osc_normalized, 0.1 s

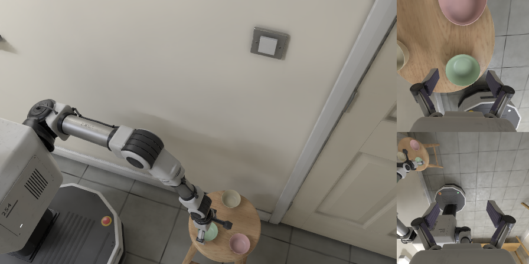R 564 -248 1138, 0 0 -100, 0 -100 0, 96. L 649 189 500, 17 -2 -99, -10 -99 0, 96. Camera 755 -226 1844, -18 52 -84, 95 32 0

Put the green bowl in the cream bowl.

[0.000, 0.000, 0.000, 0.000, 0.000, 0.000, -1.00, 0.001, 0.003, -0.016, 0.000, 0.000, 0.000, -1.00]
